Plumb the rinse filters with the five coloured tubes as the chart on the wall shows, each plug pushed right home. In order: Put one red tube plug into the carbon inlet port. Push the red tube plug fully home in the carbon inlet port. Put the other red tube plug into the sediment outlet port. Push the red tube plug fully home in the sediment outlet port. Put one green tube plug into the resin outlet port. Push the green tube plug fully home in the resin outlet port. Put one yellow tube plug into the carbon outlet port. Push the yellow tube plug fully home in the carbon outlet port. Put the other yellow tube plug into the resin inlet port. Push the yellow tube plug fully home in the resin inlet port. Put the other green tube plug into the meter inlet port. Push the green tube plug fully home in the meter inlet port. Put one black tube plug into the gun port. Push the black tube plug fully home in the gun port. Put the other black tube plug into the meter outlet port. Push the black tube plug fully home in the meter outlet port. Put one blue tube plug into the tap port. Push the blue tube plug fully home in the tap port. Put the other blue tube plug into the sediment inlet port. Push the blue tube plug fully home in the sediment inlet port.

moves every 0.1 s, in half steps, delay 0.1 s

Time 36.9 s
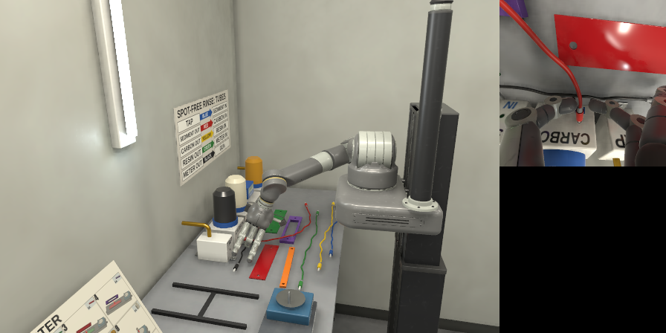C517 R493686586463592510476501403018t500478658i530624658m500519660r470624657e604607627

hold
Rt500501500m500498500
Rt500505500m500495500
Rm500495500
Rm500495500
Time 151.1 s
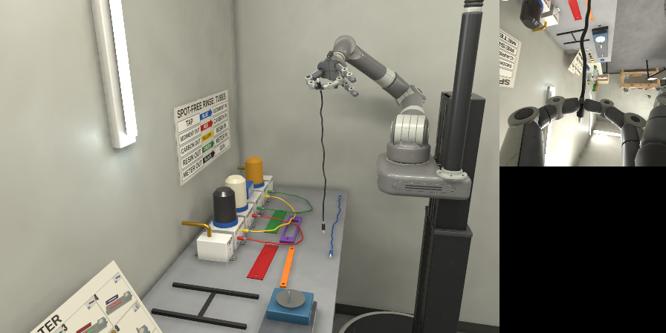C517 R567545616451551429582500443005t500483657i530627655m500511659r470626656e678565677

R527598602515520487500e537568488
R526596596517522485500e531562488
R526592590517524483500
R524592591519526481500
R526596590519528479500
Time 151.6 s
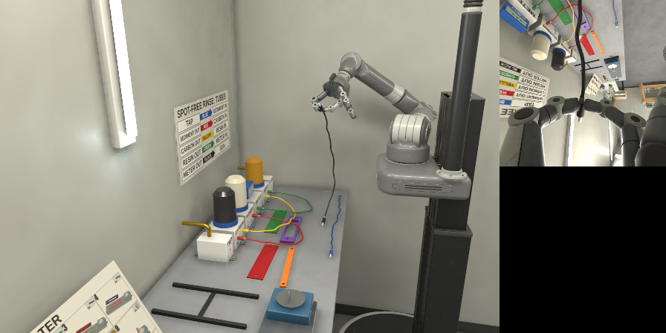C517 R575571643445564447569500428005t500483657i530627655m500511659r470626656e691583673

R524594591517530479500
R522596591517530477500e490578501
R518596591514530475500e480576505
R514596591514530475500e488548501
R512596589514532473500e492528501
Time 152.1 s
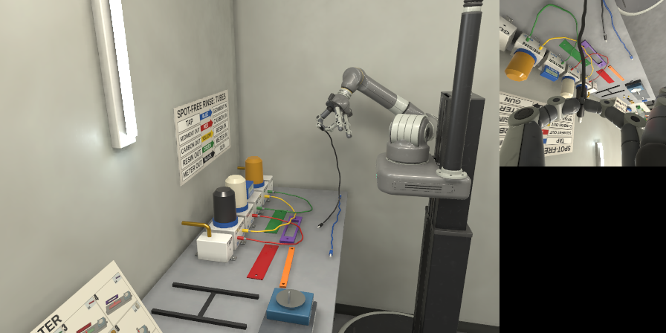C517 R581597668447580471547499412005t500483657i530627655m500511659r470626656e697595668

R508598590512532473500e490514503
R500598592510530473500e489498509
R494596593508530473500e479486515
R484594589508532471500e466482524
R474598586506532472500
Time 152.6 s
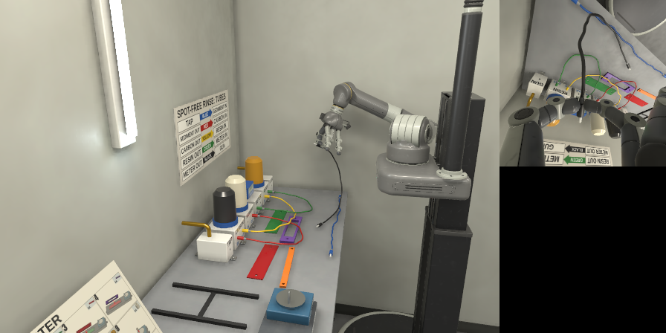C517 R582620691460591489523499403005t500483657i530627655m500511659r470626656e694599669

R461600585506530474500
R449598584504528474500
R437596576504524476500e399494543
R424594567503520480500e386508536
R414588558503516482500e374512530
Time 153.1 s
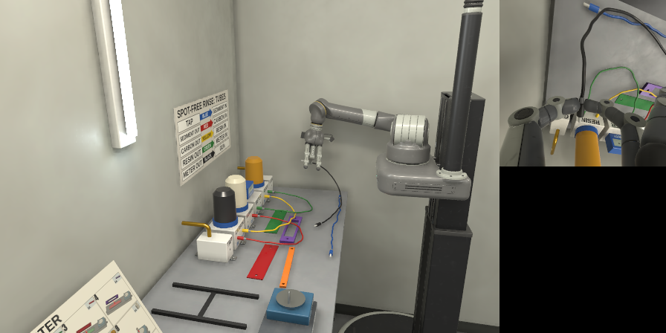C517 R569649716483599500494499400004t500483657i530627655m500511659r470626656e674595679

R409586550503514482500e365512521
R407592544503512484500e362520509
R412594538503510488500e369526497
R432596527e397538489
R453588515504502498500e429540485
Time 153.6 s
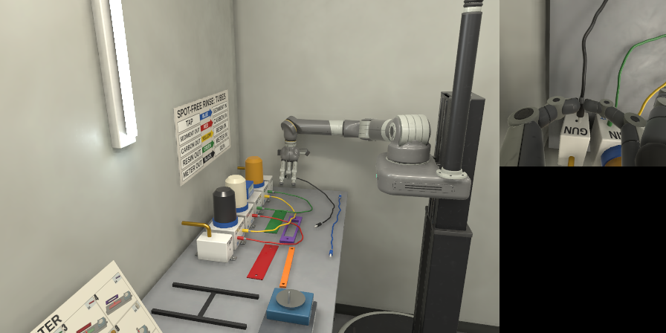C517 R548671729497600500483499402004t500483657i530627655m500511659r470626656e638599684

R466564508e451530485
R470534506e463516490
R480514503
R492506501
hold
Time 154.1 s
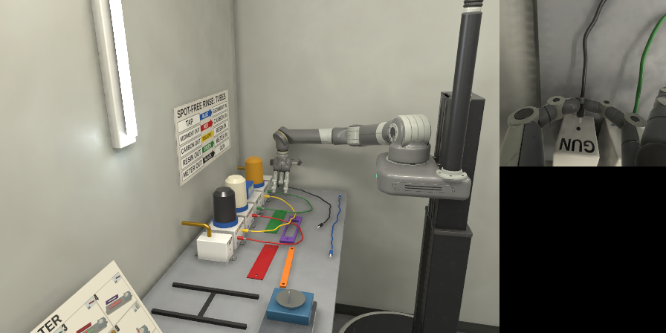C517 R538685732498600501481501402004t500483657i530627655m500511659r470626656e624605681

hold
hold
hold
R496500500
R492500501
R490500503
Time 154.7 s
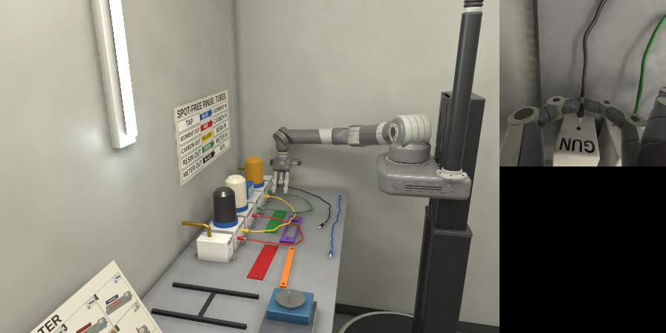C517 R538685732498600501482501402004t500483657i530627655m500511659r470626656e624605680

R488500503
R488500503
R488500501
R490500503
R490500503
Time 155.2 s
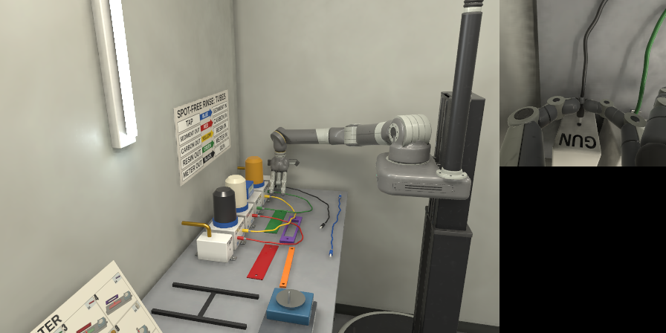C517 R535685733498600501482501402004t500483657i530627655m500511659r470626656e619605680

R488498501
R488498503
R488498503
R488496501
R500500500500500500500
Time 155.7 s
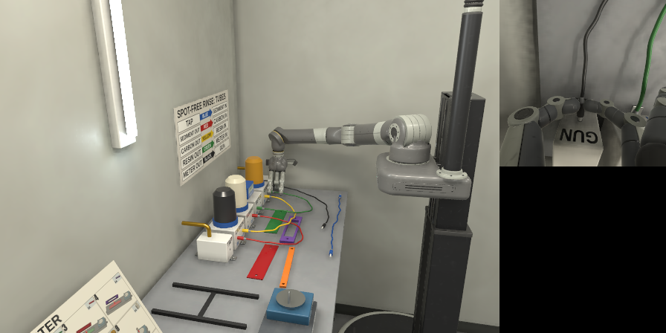C517 R533685733498600501481501402004t500483657i530627655m500511659r470626656e616604679

hold
hold
hold
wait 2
Rt500512493m500481488
R502502498500498500500t500505497m500491495
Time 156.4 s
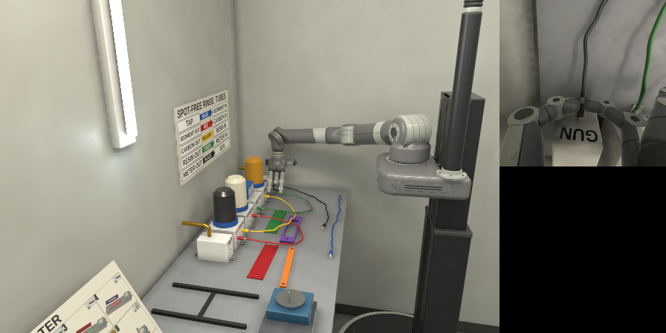C517 R532685733498600501481501402004t500483657i530627655m500511659r470626656e615604679

Rt500499500m500499500
Rt500498500m500501500
Rt500497500m500503500
Rt500496500m500504500
Rt500495500i500499501m500507500
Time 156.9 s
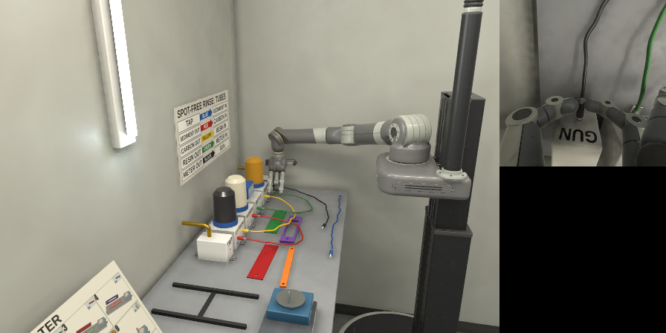C517 R533685733498600501482501402009t500480657i530627655m500513660r470626656e616604679

Rr500499501
Rt500500501
Ri500499501
hold
Rt500501500e498490502
Re498476506
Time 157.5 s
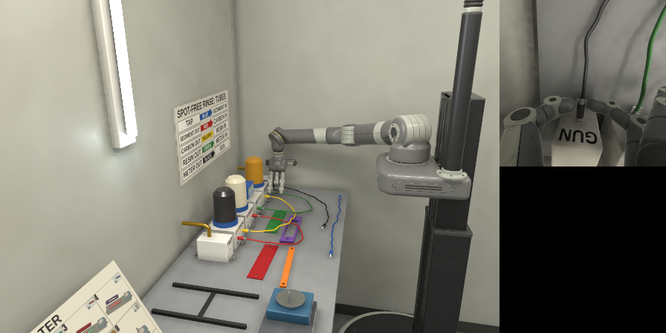C517 R533685733498600501482501402018t500478658i530625657m500519660r470625657e616604679

Re498466506
R500498500e496464506
Re494464504
Re494466504
Re494466502
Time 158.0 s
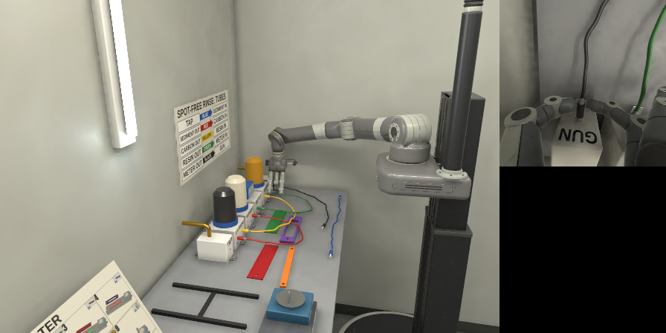C517 R532685733498600501482501402018t500478658i530625657m500520660r470625657e615595680

Re494468500
Re488466501
Re486468499
Re486468497
hold
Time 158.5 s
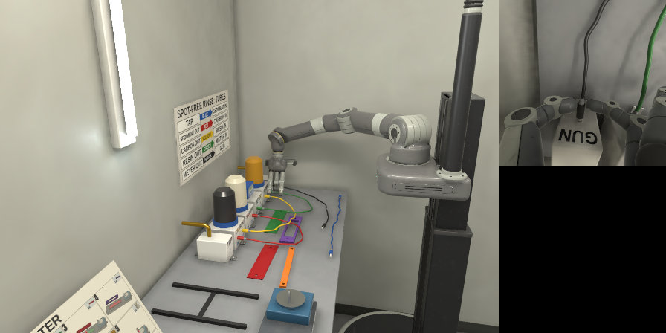C517 R532685733498600501482501402018t500478658i530625657m500520660r470625657e612586680

hold
hold
hold
R504502500503502510500
R508504497504504524500
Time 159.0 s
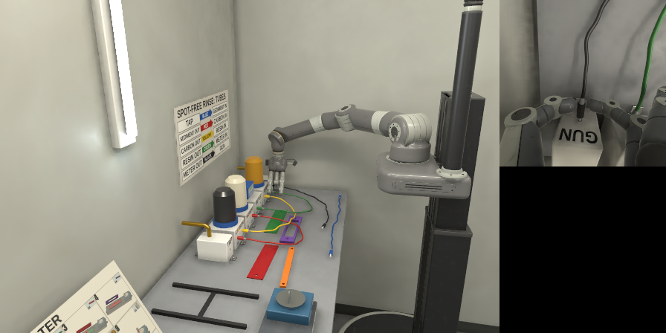C517 R532685733498600501482501402018t500478658i530625657m500520660r470625657e611584680

R514504497506504532500
R512502497506504534500
R510504495506504534500
R510504495506504534500
R508502497504502524500
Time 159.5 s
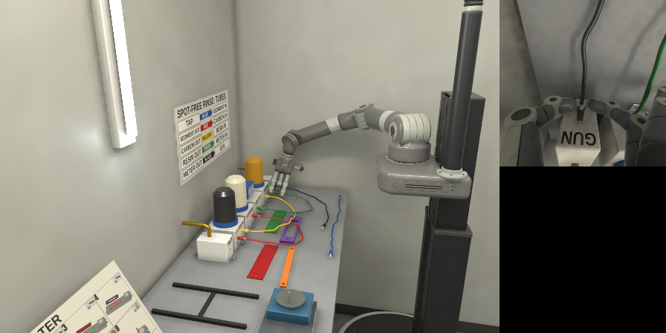C517 R534686733472596507478501402018t500478658i530625657m500520660r470625657e635585685

R502498498501500512500
hold
R500502500
Rt500502500m500499500
Rt500505500m500495500
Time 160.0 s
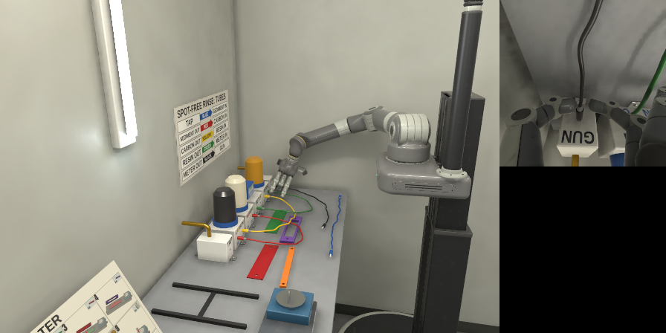C517 R535686732462592509477500403018t500478658i530625657m500520660r470625657e644587685

hold
Rt500504500m500495500
Rt500504500m500495500
Rm500495500
Rt500499500m500495500
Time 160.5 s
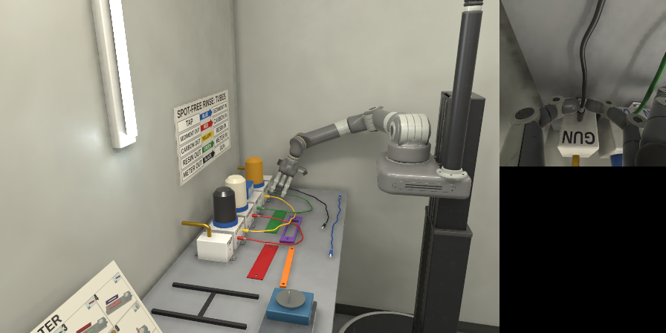C517 R535686732462592509477500403008t500483658i530625657m500514660r470625657e644587685

Rm500495500
Rm500495500
R500498500m500494499
R498496498m500497499
R496496498t500506497i500498501m500493496r500498502
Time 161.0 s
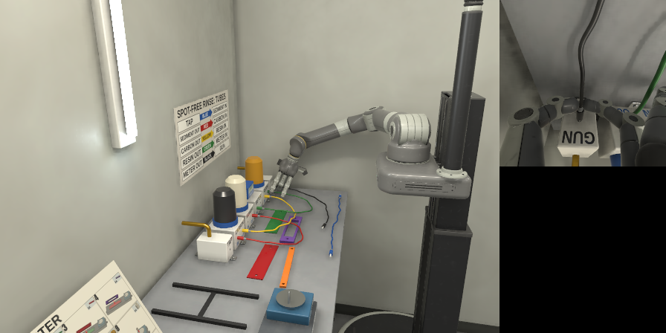C517 R535686732462592509477500403004t500481659i530625657m500509661r470625657e644587685

R492496501t500511494i500495504m500487491r500493506
R490498501t500515492i500493506m500480486
R488498501t500517490i500492506m500476483r500493506
R488498503t500517490i500492506m500475482r500492506
R486498503i500492506m500475483r500492506
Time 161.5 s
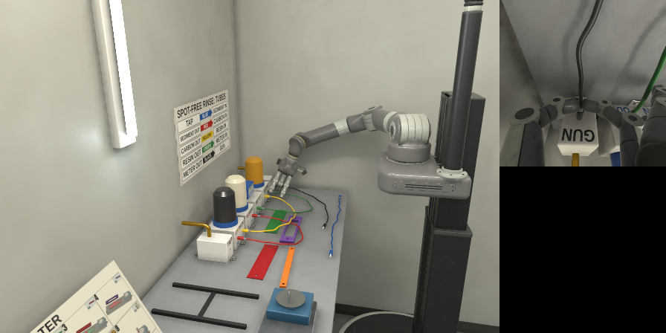C517 R534686732462592509477500403001t500484657i530619661m500508659r470619662e643587685

R486498501i500492505r500492506
R484498501i500492505r500492505
R482498501i500492505r500494504
R480500501i500492505r500497502
R480500503i500492505r500496502
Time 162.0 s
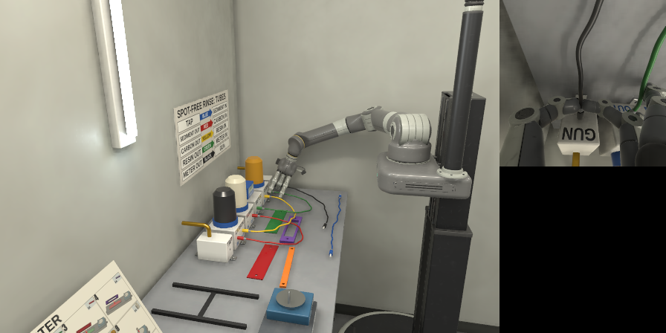C517 R533686733462592509477500403001t500484657i530607670m500508659r470607671e641587685

R480498503i500492504r500498501
R478498505r500498501
R474498506r500495503
R498502500500500500500i500495502r500495503
R498498498
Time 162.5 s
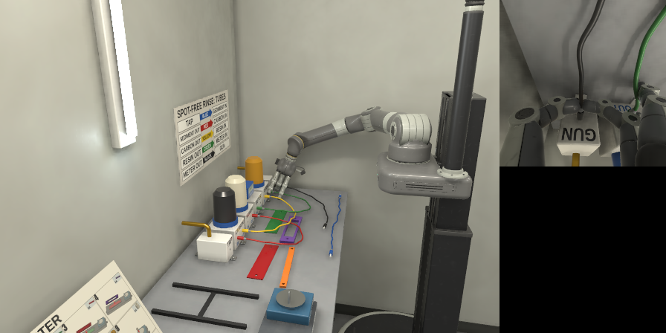C517 R532686733462592509477500403001t500484656i530599674m500508658r470607671e640588685

hold
R494500500
R494500502
hold
R494498502i500498501r500498501
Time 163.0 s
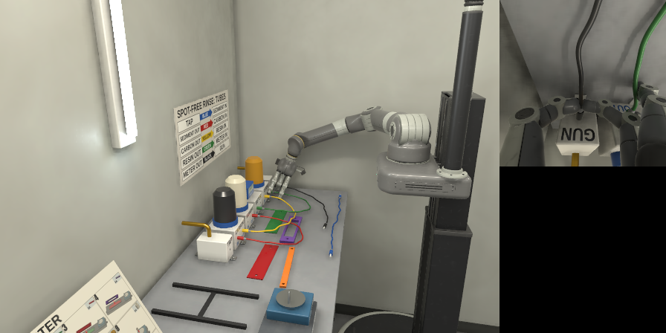C517 R532686733462592508477499403000t500484657i530597675m500508659r470605672e641587685

R498498500t500512493i500504498m500481487r500501499
R502496500t500504498i500515492m500495496r500509494
R508476497502500498500t500497501i500522487m500508501r500518486
R518452495502500494500t500495501i500520487m500510501r500518486
R533428482499496484500t500495500i500514489m500510500e512434499
R546416465496492474500t500497500m500505500r500505496e504414496
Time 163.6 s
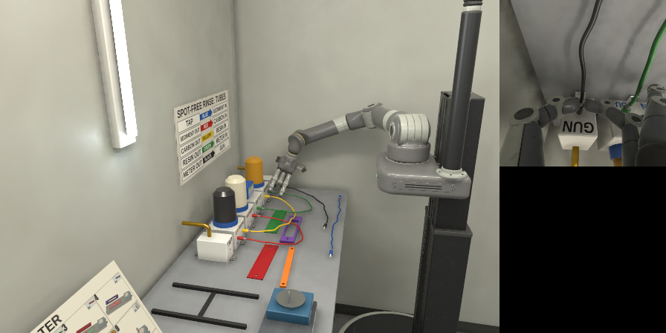C517 R534681732463593509477501403008t500482658i530618663m500514660r470620661e643582686

R550436435496478474500e514420493
R550466405499462480500e530440492
R549494387501452486500e538458492
R542500383501450490500e534464492
R538502379499450492500e528468492
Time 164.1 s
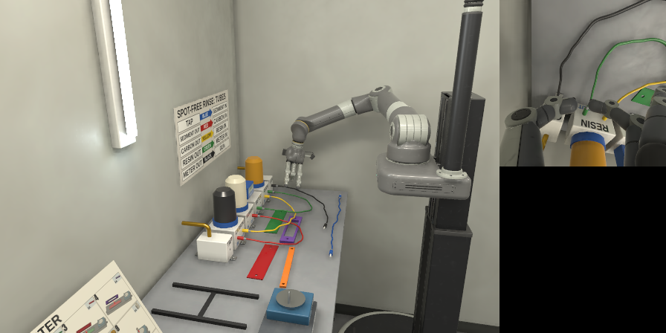C517 R548668712479598503504504400016t500479658i530623659m500519660r470625657e650563684

R538500379499448492500e521468491
R540500379499448490500e515470491
R542502379499450490500e509472491
R540502379499450492500e501470492
R540502381499450492500e495470492
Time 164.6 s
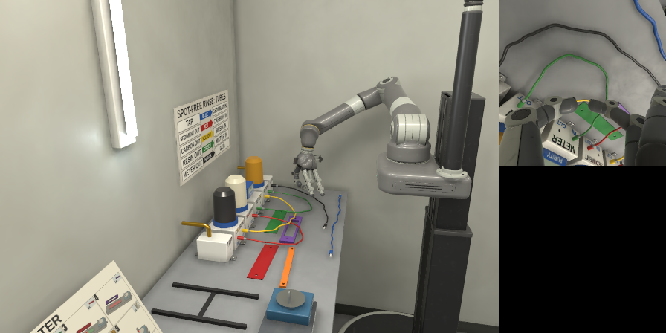C517 R558668682486599498546504411016t500479658i530623659m500519660r470625657e656554681

R542502381499450492500e488474493
R542504383499450492500e480476493
R543512387499452492500e470484496
R543520395501456492500e462494501
R536534411500466494500e458510507
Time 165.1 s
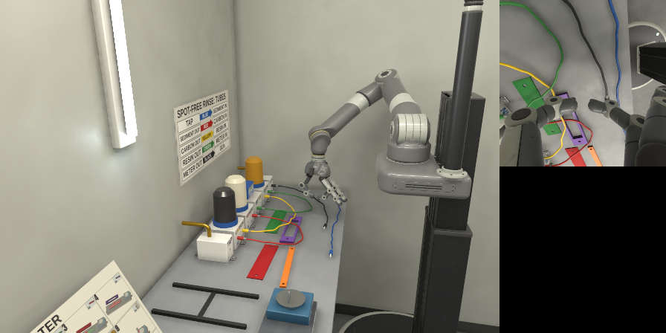C517 R570668650495600495582501442016t500479658i530623659m500519660r470625657e652546679

R525546430500480496500e455526511
R515544453498490496500e463532510
R508532471498496498500e475528510
R503518488e488516505
R504508496500500500500e496508502
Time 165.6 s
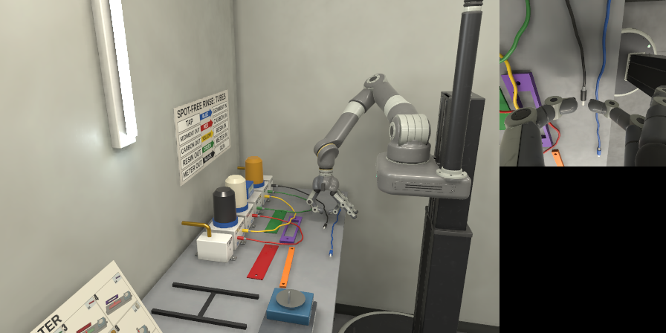C517 R578679630500600495593498463016t500479658i530623659m500519660r470625657e642552681

R500502498e500502500
hold
hold
hold
R498522498500498500500t500498500m500502500
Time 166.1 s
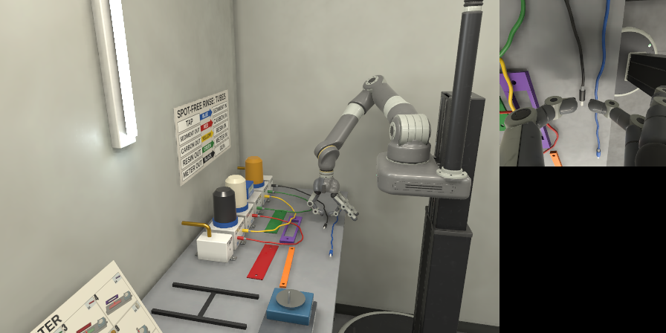C517 R578680630500600495593498463016t500479658i530623659m500519660r470625657e641553682

R496544496500496500500t500496500m500504500
R496550496e479542509
R500544498500498500500e487540509
R502530498
R502518498
